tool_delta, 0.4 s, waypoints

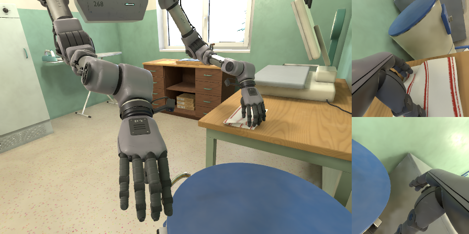R -51 263 287, -2 97 -25, 33 -23 -92, 96, tips 15 -12 123, 26 105 124, 5 106 125, -16 106 122, -40 102 103. L 300 361 817, 4 100 0, -4 0 100, 80, tips 15 0 125, 25 -93 126, 5 -96 126, -15 -92 123, -37 -90 108. Base. Camera 1136, -2 38 92, 100 4 0

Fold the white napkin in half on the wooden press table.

R500500500 L500495502500495497516t501513498i502483496m500490500r499486499l497487496 B500500500
